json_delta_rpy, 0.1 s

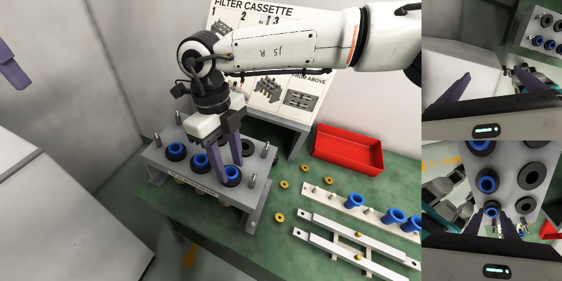R 395 -29 207, -21 -25 -95, 77 -64 0, 49. L 400 389 427, 0 0 -100, 0 -100 0, 128. Base. Head 3 49. Camera 148 4 593, 65 4 -76, 5 -100 0

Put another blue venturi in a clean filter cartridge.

{"right": {"position": {"x": -0.1, "y": -11.0, "z": 15.3}, "rotation": {"roll": 0.5, "pitch": 0.0, "yaw": 0.0}}}
